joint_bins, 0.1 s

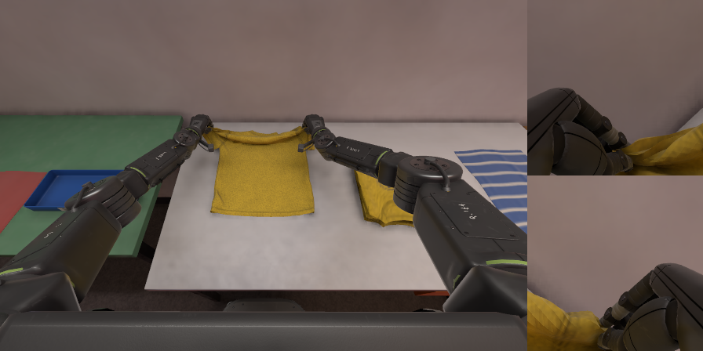R joints 65 23 -99 49 -35 -24 128, 754 -164 900, 60 9 -79, 79 10 61, 0, tips 12 32 104, 19 43 106, 4 44 108, -11 39 103, -23 40 92. L joints 53 24 -66 43 -53 -8 116, 759 214 894, 59 -10 -80, -79 13 -60, 0, tips 13 -33 104, 19 -42 106, 3 -40 105, -10 -39 102, -23 -40 92. Torso joints 792. Base. Head 0 54. Camera 128 0 1452, 58 0 -82, 0 -100 0

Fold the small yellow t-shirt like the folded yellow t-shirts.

128 128 128 128 128 128 128 0 128 128 128 128 128 128 128 128 128 128 128 128 128 128 128 128 128 128 128 129 128 128 0 128 128 128 128 128 128 128 128 128 128 128 128 128 128 128 128 128 128 128 128 128
